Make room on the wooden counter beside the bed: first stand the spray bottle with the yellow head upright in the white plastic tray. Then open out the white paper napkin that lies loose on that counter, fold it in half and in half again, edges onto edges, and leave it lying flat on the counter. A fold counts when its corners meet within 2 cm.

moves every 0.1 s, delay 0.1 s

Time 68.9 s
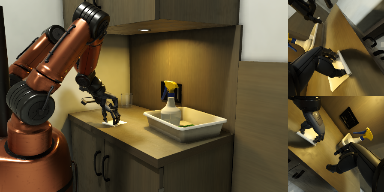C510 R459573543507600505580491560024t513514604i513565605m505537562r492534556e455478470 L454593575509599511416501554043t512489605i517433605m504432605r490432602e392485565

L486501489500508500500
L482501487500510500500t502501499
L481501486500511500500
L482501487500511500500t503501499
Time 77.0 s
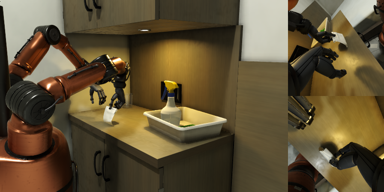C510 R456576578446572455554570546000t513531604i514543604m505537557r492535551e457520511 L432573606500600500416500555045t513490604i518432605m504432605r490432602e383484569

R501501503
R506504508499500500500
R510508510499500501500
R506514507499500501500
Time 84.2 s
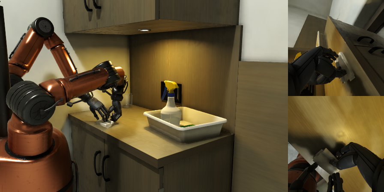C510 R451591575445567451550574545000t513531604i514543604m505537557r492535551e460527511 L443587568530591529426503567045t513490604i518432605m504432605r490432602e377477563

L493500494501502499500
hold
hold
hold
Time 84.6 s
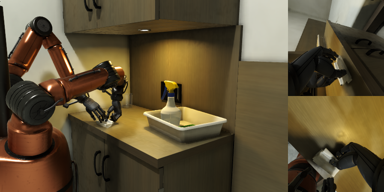C510 R451591575445567451550574545000t513531604i514543604m505537557r492535551e460527511 L440587565533590530428503569045t513490604i518432605m504432605r490432602e376477563

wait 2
Lt500502501i499497501m500504499r500501500
Lt500508501i498490501m500515491r500513495
Lt500516501i496483500m501526476r501529481
Lt500518499i496483498m501527464r502531465
Lt500514498i497488497m502515469r502521461
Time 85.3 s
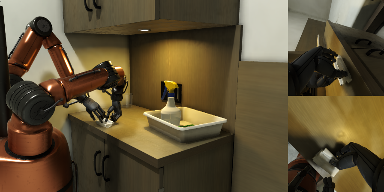C510 R451591575445567451550574545000t513531604i514543604m505537557r492535551e460527511 L440587565533590530428503569049t513497605i516423606m503447596r490445597e376477563

Li498495498m501506480r501508472
hold
Lm500501496r500500495
Lt500495501i500506501
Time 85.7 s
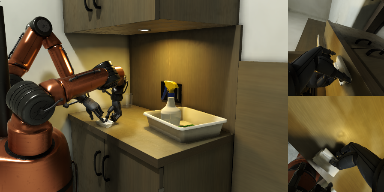C510 R451591575445567451550574545000t513531604i514543604m505537557r492535551e460527511 L440587565533590530428503569059t513510603i513414605m505463564r491466558e376477563

L499505499501502501500t500488501i500512500
L500510499502504503500t500486501i500512500r500500499
L500512500502503502500t500487500
L501511500t500489500i500507499
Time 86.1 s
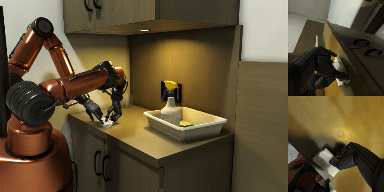C510 R451591575445567451550574545000t513531604i514543604m505537557r492535551e460527511 L440589565532590530430501571044t513501605i513425606m505463562r492466556e378478564

L501509500t500489500i500510500m500500499r500500499
L502506501t500495500i500505500m501500500r500501500
L503503503t501485499i501514499m500500499r500500499
L505501504t500501500i500498500m500500501r500500501
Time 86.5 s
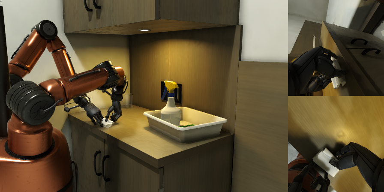C510 R451591575445567451550574545000t513531604i514543604m505537557r492535551e460527511 L441593565532590530430500572027t513489605i513434605m505463562r492466555e381480566

L505500504t500502500
L505500505
L504500505500501500500t500504500
L504499505
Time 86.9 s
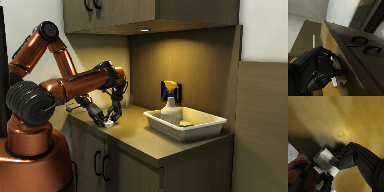C510 R451591575445567451550574545000t513531604i514543604m505537557r492535551e460527511 L443593567532590530430500572027t513488604i513433605m505463563r491466556e382481566

L503499503500501500500
hold
hold
hold
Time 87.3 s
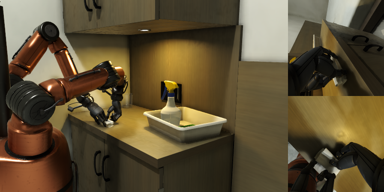C510 R451591575445567451550574545000t513531604i514543604m505537557r492535551e460527511 L444593568532590530431500573029t513489604i513432605m505463563r491466556e382482567

L500500500
hold
hold
L500500499
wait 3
R499501499501500499500 L500500500t500499500
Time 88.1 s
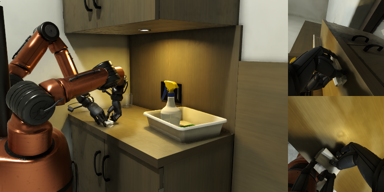C510 R451591575445567451550574545000t513531604i514543604m505537557r492535551e460527511 L444593568532590530431500573029t513490604i513432605m505463563r491466556e383482567

R498503499503500497500
R499504499503500497500
R499504499503500497500 L499499499
L496495496500499500500
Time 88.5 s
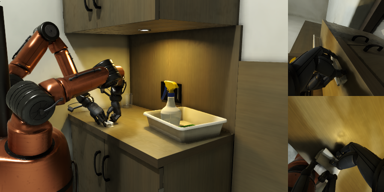C510 R451593575447570453552571547000t513531604i514543604m505537557r492535551e461525509 L444593568532590530431500573029t512489604i513432605m505463563r491466556e383482567

L493490492500498500500
L495485494
L501483500
L508488507500499500500
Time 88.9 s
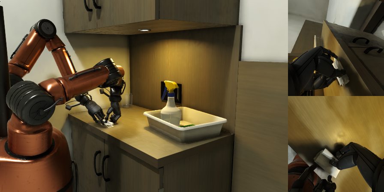C510 R451593575448572454553570548000t513531604i514543604m505537557r492535551e461524508 L442590566531590531430500572028t513489604i513432605m505463563r491466556e379479564

L511495510500498500500
L507499507
hold
L500499500
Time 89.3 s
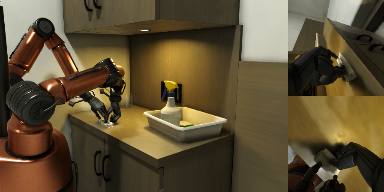C510 R451593575448572454553570548000t513531604i514543604m505537557r492535551e461524508 L446587569531590531429500570028t513489604i513432605m505463563r491466556e378478564

hold
L500500500
L500505500500499500500
L500510501500498500500
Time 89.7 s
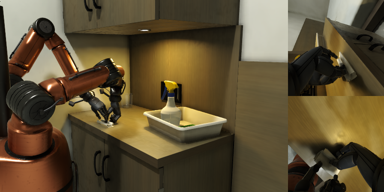C510 R451593575448572454553570548000t513531604i514543604m505537557r492535551e461524508 L446587569531590531429500570028t513489604i513432605m505463563r491466556e378478564

L499511500
L499508499
L499506498
L499505498
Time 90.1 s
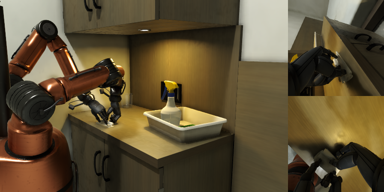C510 R451593575448572454553570548000t513531604i514543604m505537557r492535551e461524508 L446591569530590532428500569028t513489604i513432605m505463563r491466556e381480566

L499505498
L499505499
L499503499
hold
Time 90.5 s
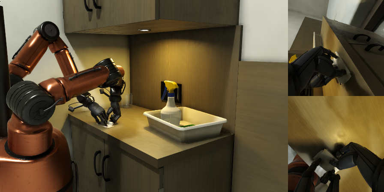C510 R451593575448572454553570548000t513531604i514543604m505537557r492535551e461524508 L445593569530590532428500569028t512489604i513432605m505463563r491466556e383482566

hold
R500497500
R501495501t500501500i500501500m500500501
R504494502501500499500t500496501i499507501m500500503r500499502
R506494504501500498500t500494501i499510501m500500505r500499504
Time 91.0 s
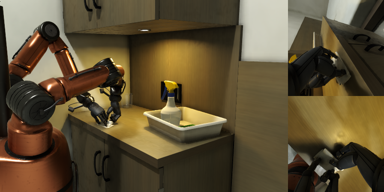C510 R451592575448572454553570548000t513531604i514543604m505537558r492535551e461524509 L445593569530590532428500569028t512489604i513432605m505463563r491466556e383482566

R508493505501500498500t500488501i499515501r500499504
R508492506502500498500t500495500i499507500m500500502
R508488506t499496500i499504500
R508484505t500507500i500495500
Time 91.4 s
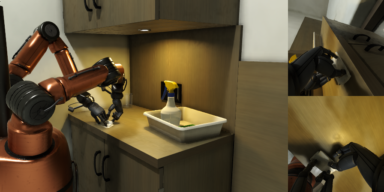C510 R454590577450574455555567549011t513522605i513556605m505537562r492534555e460523509 L445593569530590532428500569028t512489604i513432605m505463563r491466556e383482566

R505485504i500496500
R502488502t500506500i500495500
Rt500503499i500497499
R500497500t500504499i501495499m500500498r500500498
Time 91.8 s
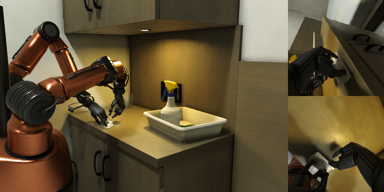C510 R456584579450574456556567550004t513528605i513552605m506537562r492534555e458522510 L445593569530590532428500569028t512489604i513432605m505463563r491466556e383482566

Rt500502499i500498499m499500500r500501500
Rt500503499i500497499m500500498r500500499
R500499498i500499500r500500499e504502497
R503491490504501495500t500501500i500500501m500500499
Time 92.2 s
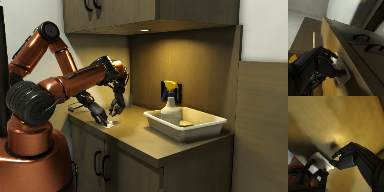C510 R456583579450574456556567550000t513531604i513548604m505537561r492534555e458522510 L445593569530590532428500569028t512489604i513432605m505463563r491466556e383482566

R507483482509502490500t500495501i500504501m500500501r500500501
R507480475511502488500t500492501i499506501m500500502
R506483473510502488500t500491501i499507500 L499499499
R504487473510502488500t500493500i499506500 L499492500
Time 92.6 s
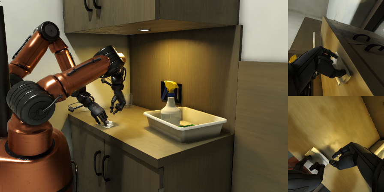C510 R459578573459584465564554555002t513529604i513551605m505537561r492534555e465509499 L445593569530590532428500569028t512489604i513432605m505463563r491466556e383482566

R502491472510502487500t500495500i500505500 L500485500
R500494470510502487500t500495500i500505500 L503482502497500502500
R499496469509501488500t500494500i500506500e494471470 L507482505494500505500
R498498469509501488500e491473472 L511483510492500507500
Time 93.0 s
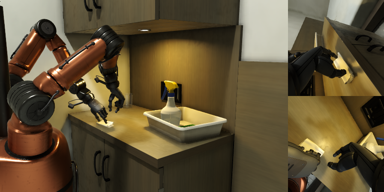C510 R461574561476595480574531559013t513521604i513557605m505537562r492534555e465493483 L445588569529591530428500569028t512489604i513432605m505463563r491466556e379479565

R498498469510502487500t500495500i500505500e488474474 L512485511491500509500
R498496469510502488500t500496500i500504500 L506491507494500507500
R499496470509502489500
R499497482506501493500
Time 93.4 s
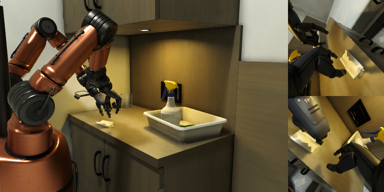C510 R461573548493600495579508561022t513516604i513563605m505537562r492534555e461482472 L449582572519596520428500569028t512489604i513432605m505463563r491466556e382478561

hold
hold
hold
L502508502498499502500t500504500i500497500
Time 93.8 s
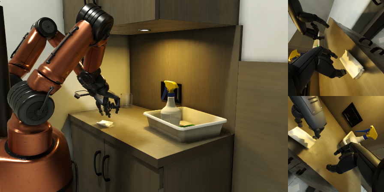C510 R461572544500600501580500560024t513514604i513565605m505537562r492534555e459479468 L449582572519596520428500569028t512489604i513432605m505463563r491466556e382478561

L505516505496498504500i500496500
L505517506496498504500t500504500
L503513504
R499500499 L501510502
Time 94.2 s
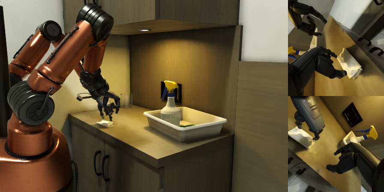C510 R461572544500600500580500560024t513514604i513565605m505537562r492534555e459479468 L451588574514598516427500568033t512492604i513429605m505463563r491466556e388481563

L500509501
L500508501
L500507500
hold
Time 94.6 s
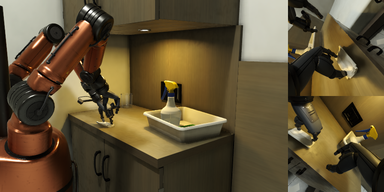C510 R461572544500600500580500560024t513514604i513565605m505537562r492534555e459479468 L451592575514598516426500568034t512493604i513428605m505463563r491466556e390484566

hold
hold
L500500500
L500498500
L500489500
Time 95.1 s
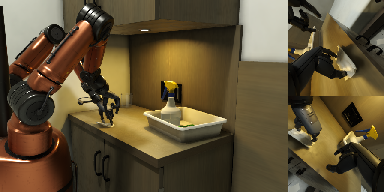C510 R461572544500600500580500560024t513514604i513565605m505537562r492534555e459479468 L451593575514598516426500568034t512493604i513428605m505463563r491466556e390485566

L499478501i500501500
L497473505499499501500
L493473513497497502500t501498500
L485478525496496503500t501494500i500505500m500500499r500500499
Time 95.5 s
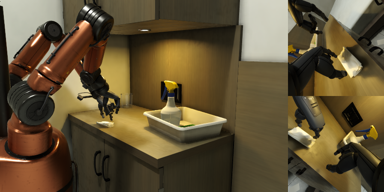C510 R461572543500600500580500560024t513514604i513565605m505537562r492534555e459479468 L450585576514598515426500567034t512493604i513429605m505463563r491466556e387480562

L478484536494495505500t500499500i500501500
L476486542493494505500t500492500i500509500
L477487542494494505500t499500500i500501500
L478486542494493506500t500495500i500505500
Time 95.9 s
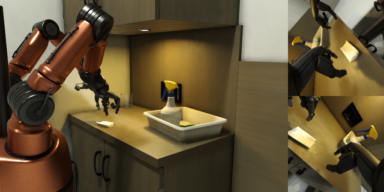C510 R461572544500600500580500560024t513514604i513565605m505537562r492534555e459479468 L442577589507599508421501562029t513489604i513432605m505463562r491466555e384479563

L480487538494494505500t500502500i500497500
L487492523496496503500
L495497508m500500501
hold
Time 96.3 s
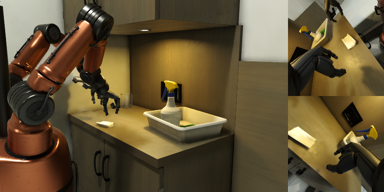C510 R461572544500600500580500560024t513514604i513565605m505537562r492534555e459479468 L434572604500600500416500555027t513488605i513433605m505463562r492466555e384483567

hold
R505490495t500494500i500506500 L495491495t500506500i500494500
R509481490 L489482491
R509476487t500483500i500517500 L486476489t500517500i500484500
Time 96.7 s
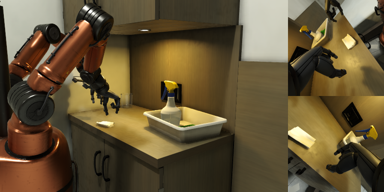C510 R462571543499600500580500560025t513514604i513566605m505537562r492534555e458478467 L433571604500600500416500555030t512490605i513431605m505463563r492466555e383482566

R507478488t500479499i500520499 L487477490t500518499i500483499
R504486493 L492486495
hold
hold
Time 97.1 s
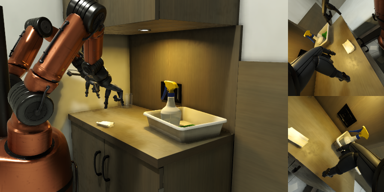C510 R465562538500600501580500560056t512493604i513587605m505537562r492534555e454474458 L428562600500600500416500554057t512508604i513413605m505463563r492466555e376476562

L500500500
hold
hold
hold
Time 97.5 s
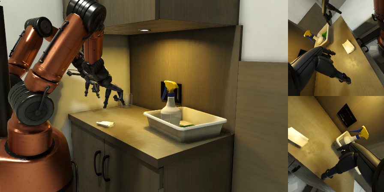C510 R465563538500600500580500560060t512490603i513588604m505537562r492534555e454474458 L428562600500600500416500555059t512510603i513413605m505463563r492466555e376476561

hold
hold
hold
hold
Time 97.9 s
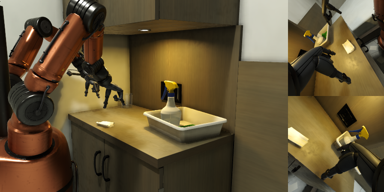C510 R465563538500600500580500560060t512490603i513588604m505537562r492534555e454474458 L428562600500600500416500555059t512510603i513413605m505463563r492466555e376476561

hold
hold
hold
hold
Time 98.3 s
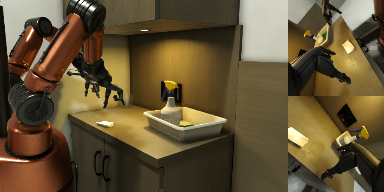C510 R465563538500600500580500560060t512490603i513588604m505537562r492534555e454474458 L428562600500600500416500555059t512510603i513413605m505463563r492466555e376476562

done
